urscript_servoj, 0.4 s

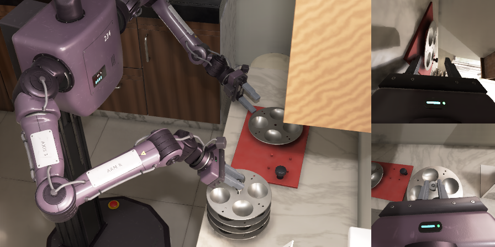R joints 56 48 -64 111 -46 -41 -81, 588 -92 173, 69 28 -67, 37 -93 0, 21. L joints -32 66 -12 97 17 25 -36, 477 359 53, 87 -45 -21, 19 -10 98, 61. Torso joints 780. Base. Camera 931 -1078 1387, -33 65 -69, 91 41 -4
servoj([0.9827, 0.8384, -1.1145, 1.9362, -0.8113, -0.7122, -1.4078]) # right
rq_move(207) # right
servoj([-0.5671, 1.1463, -0.2171, 1.6952, 0.2904, 0.4420, -0.6317]) # left
rq_move(113) # left
set_torso([0.780])
set_base([0.000, 0.000, 0.0000])

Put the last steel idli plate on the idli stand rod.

servoj([0.9840, 0.8021, -1.1262, 1.8811, -0.8597, -0.7048, -1.3939]) # right
rq_move(231) # right
servoj([-0.4367, 1.1063, -0.2757, 1.6679, 0.2157, 0.4105, -0.6615]) # left
set_base([0.000, 0.000, 0.0001])
